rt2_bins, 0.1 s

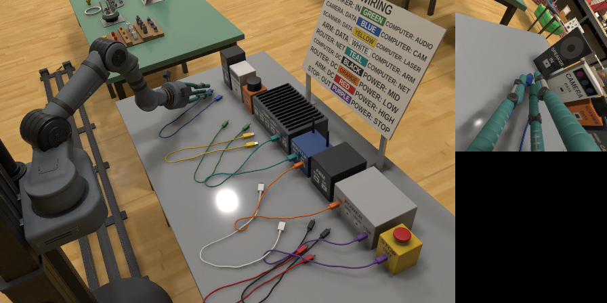R 644 438 33, 84 36 -42, 38 16 91, 21. Base. Camera 241 -908 963, 23 70 -67, 90 -42 -12

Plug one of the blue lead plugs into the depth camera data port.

0 129 122 136 128 128 117 236 128 128 128
